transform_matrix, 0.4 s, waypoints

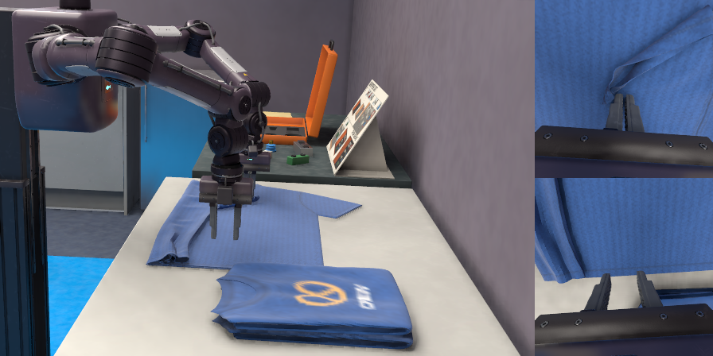R 439 -240 875, 0 0 -100, 100 1 0, 36. L 466 258 821, 0 0 -100, -100 -1 0, 3. Base. Camera 549 -1697 1387, -2 97 -26, 100 3 4
right matrix: -0.011 1.000 -0.001 0.439 1.000 0.011 0.000 -0.240 0.000 -0.001 -1.000 0.875; gripper: 0.036
left matrix: 0.014 -1.000 -0.002 0.466 -1.000 -0.014 -0.002 0.258 0.002 0.002 -1.000 0.821; gripper: 0.003
base: 0.000 0.000 0.000

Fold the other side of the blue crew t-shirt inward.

left matrix: 0.015 -1.000 -0.001 0.505 -1.000 -0.015 -0.002 0.257 0.002 0.001 -1.000 0.821; gripper: 0.007
